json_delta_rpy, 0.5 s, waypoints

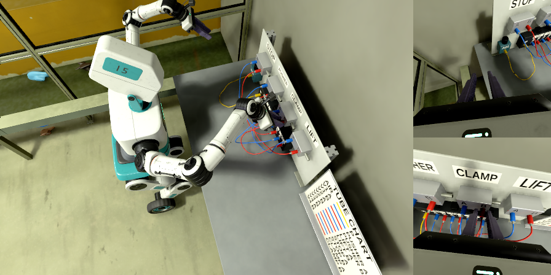R 640 -206 1069, 67 1 -74, 1 -100 1, 25. L 461 360 1099, 66 -10 -74, -15 -99 0, 34. Base. Camera 226 -708 2109, 8 44 -90, 97 -24 -3

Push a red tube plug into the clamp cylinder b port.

{"right": {"position": {"x": -47.3, "y": -0.8, "z": 52.3}, "rotation": {"roll": 0.5, "pitch": -0.1, "yaw": 0.0}, "grip": 0.24}, "left": {"position": {"x": -0.1, "y": 0.0, "z": 0.0}}}
